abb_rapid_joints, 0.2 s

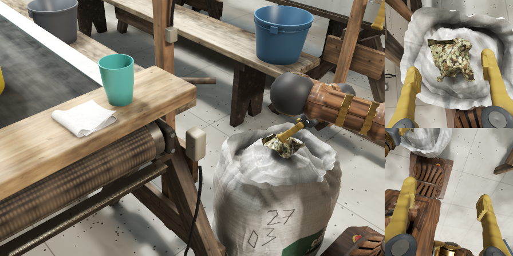R joints 131 36 87 101 126 103 -111, 375 -145 957, 0 0 -100, 0 -100 0, 100. L joints 98 25 63 120 48 75 111, 468 91 636, 57 5 -82, 9 -100 0, 100. Torso joints 137. Camera -31 983 1344, 59 -55 -59, -68 -74 1
T_ROB_R: MoveAbsJ [131.2,35.7,86.6,101.3,126.4,103.0,-111.2], vmax, fine, tool0;
T_ROB_R: g_MoveTo 100.0;
T_ROB_L: MoveAbsJ [98.4,25.4,63.3,119.5,48.3,75.5,111.0], vmax, fine, tool0;
T_ROB_L: g_MoveTo 100.0;
Set_torso [136.6];

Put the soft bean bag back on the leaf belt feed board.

T_ROB_L: MoveAbsJ [94.7,24.3,61.3,114.7,44.5,72.4,110.9], vmax, fine, tool0;
